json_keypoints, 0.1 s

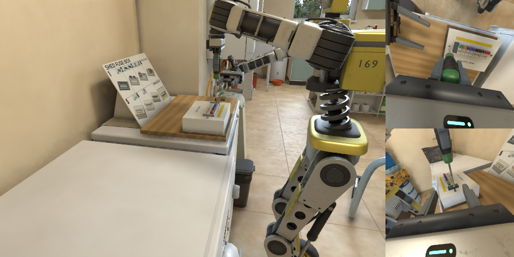R 425 -206 998, 6 99 -14, 100 -6 0, 60. L 439 -113 1086, 0 0 -100, -15 99 0, 29. Base. Camera 100 948 1277, 36 -85 -39, -92 -39 -1
{"right": {"points": [417.8, -325.0, 1014.0, 385.1, -204.0, 997.7, 464.7, -208.7, 997.6]}, "left": {"points": [439.4, -112.8, 1205.7, 435.4, -88.5, 1085.7, 442.8, -136.9, 1085.7]}, "base": [0.0, 0.0, 0.000]}

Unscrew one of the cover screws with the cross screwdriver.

{"right": {"points": [417.8, -325.0, 1014.1, 385.1, -204.0, 997.7, 464.6, -208.7, 997.7]}, "left": {"points": [439.4, -112.8, 1202.7, 436.1, -93.5, 1082.7, 442.1, -132.0, 1082.7]}, "base": [-0.1, 0.0, 0.000]}
